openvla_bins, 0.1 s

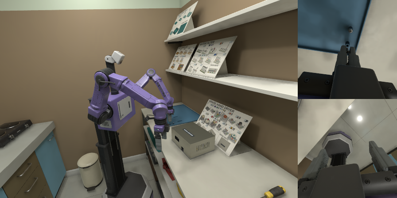R 73 245 765, 8 95 30, -36 31 -88, 94. L 210 212 1353, 8 95 30, 23 27 -93, 8. Base. Camera 682, -8 -95 -30

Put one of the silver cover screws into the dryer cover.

128 128 128 128 128 128 255 128 125 118 128 123 126 0 128 128 128
